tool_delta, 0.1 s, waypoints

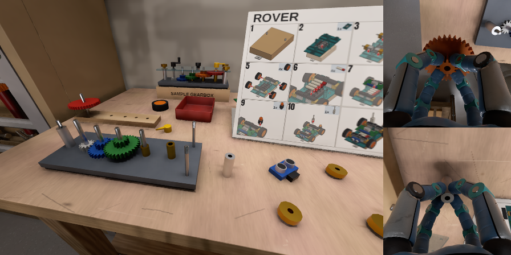R 560 157 134, 0 100 0, -59 0 81, 10, tips 0 -11 123, 11 0 123, 0 12 123, -12 0 123. L -342 47 211, 0 100 0, 75 0 67, 14, tips 0 14 121, 14 0 122, 0 -14 122, -15 0 122. Base. Head -5 31. Camera 198, 0 52 86, 100 0 0

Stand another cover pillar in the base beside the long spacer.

R501500499500500500490t500508496i489500494m500488493r513500494 L464539502500499499487t500492496i486500492m500515492r515500492 B500500499 E501500
